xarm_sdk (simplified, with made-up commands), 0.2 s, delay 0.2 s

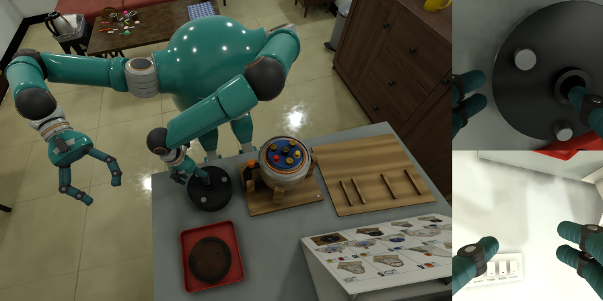R 475 -324 322, 75 39 -54, -46 89 0, 50, tips 0 -34 145, 12 34 147, -12 33 146. L 379 -150 74, 6 15 -99, 42 89 16, 72, tips 0 45 146, 12 -44 147, -12 -44 147. Base. Camera 745 -34 784, -54 1 -84, 19 97 -11
right.set_servo_cartesian([475.4, -323.5, 321.8, 179.7, 57.5, -153.1])
right.set_gripper_position(338)
right.move_thumb(0.0, -34.0, 145.3)
right.move_index(11.5, 33.5, 146.9)
right.move_middle(-11.5, 32.9, 146.3)
left.set_servo_cartesian([378.8, -150.1, 74.1, 170.8, -0.7, 155.1])
left.set_gripper_position(483)
left.move_thumb(0.0, 44.9, 145.6)
left.move_index(11.5, -43.8, 146.5)
left.move_middle(-11.5, -43.9, 146.7)
base.move(0.0, 0.0, 0.0)

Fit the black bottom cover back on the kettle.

right.set_servo_cartesian([475.3, -323.4, 321.9, 179.7, 57.5, -153.1])
right.set_gripper_position(341)
right.move_thumb(0.0, -34.1, 145.3)
right.move_index(11.5, 33.5, 146.8)
right.move_middle(-11.5, 33.0, 146.2)
left.set_servo_cartesian([378.6, -149.8, 55.6, 170.9, -0.6, 154.9])
left.set_gripper_position(486)
left.move_thumb(0.0, 45.4, 145.4)
left.move_index(11.5, -44.1, 146.5)
left.move_middle(-11.5, -44.3, 146.7)
base.move(0.0, 0.1, 0.0)
